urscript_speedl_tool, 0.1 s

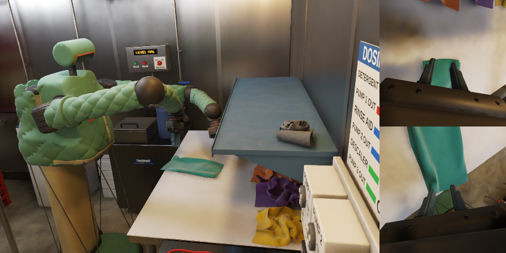R -125 656 1526, -3 90 -43, -46 -40 -80, 33. L 110 654 1399, 13 85 -51, -52 -38 -76, 33. Base. Camera 1646, -3 34 94, 100 8 0

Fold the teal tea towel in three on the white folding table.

speedl(in_tool([0.024, 0.108, -0.040, 0.57, 0.02, 0.07]), a=5) # right
rq_move(172) # right
speedl(in_tool([0.056, 0.088, -0.027, 0.60, 0.21, 0.01]), a=5) # left
rq_move(170) # left
set_base([0.000, 0.000, 0.00])
